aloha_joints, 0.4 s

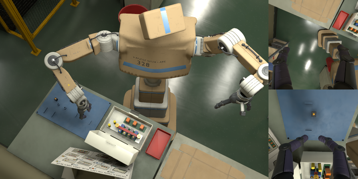R joints 99 64 -123 113 -64 -6 -20, 309 -406 106, 0 2 -100, -92 40 0, 27, tips 0 -22 146, 0 22 147. L joints 155 3 142 69 85 77 -41, 378 373 517, 0 0 -100, 0 -100 0, 126, tips 0 75 146, 0 -74 147. Torso joints 649. Base. Camera 882 -37 1718, -43 -5 -90, -8 100 -1
[2.706, 0.058, 2.487, 1.206, 1.477, 1.349, -0.721, 1.00, 0.000, 0.075, 0.146, 0.000, -0.074, 0.147, 1.726, 1.113, -2.153, 1.969, -1.118, -0.100, -0.347, 0.21, 0.000, -0.022, 0.146, 0.000, 0.022, 0.147, 0.649, 0.000, 0.000, 0.000]

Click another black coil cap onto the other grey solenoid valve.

[2.704, 0.059, 2.488, 1.203, 1.475, 1.350, -0.722, 1.00, 0.000, 0.075, 0.146, 0.000, -0.074, 0.147, 1.647, 1.238, -2.194, 1.871, -1.026, -0.134, -0.570, 0.21, 0.000, -0.022, 0.146, 0.000, 0.022, 0.147, 0.649, 0.000, 0.000, 0.000]
